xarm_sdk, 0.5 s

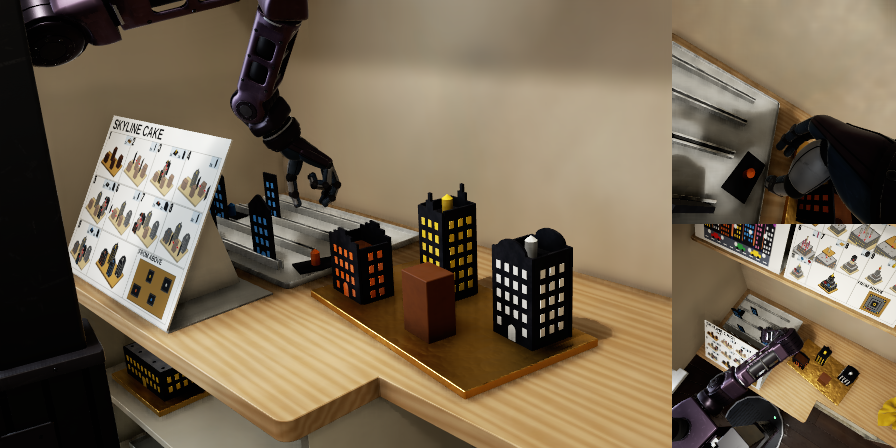R 163 -552 125, 1 9 -100, -14 -99 -9, 33, tips 12 16 104, 20 62 105, 5 62 105, -9 34 55, -18 33 50. Base. Camera -983 -36 486, 85 -42 -31, -46 -88 -8
arm.set_servo_cartesian([163.2, -552.1, 125.4, -174.8, 0.1, -8.1])
arm.set_gripper_position(353)
arm.move_thumb(12.4, 16.3, 104.4)
arm.move_index(20.3, 62.3, 105.4)
arm.move_middle(5.1, 62.4, 105.3)
arm.move_ring(-8.6, 33.8, 55.1)
arm.move_little(-17.7, 33.3, 50.1)
base.move(0.0, 0.0, 0.0)

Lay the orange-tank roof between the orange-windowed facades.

arm.set_servo_cartesian([162.6, -551.6, 41.7, -175.0, 0.0, -8.1])
arm.set_gripper_position(351)
arm.move_thumb(13.1, 16.4, 104.3)
arm.move_middle(5.1, 62.5, 105.3)
arm.move_ring(-8.7, 33.8, 55.0)
arm.move_little(-17.3, 33.3, 50.2)
base.move(0.0, 0.2, 0.0)
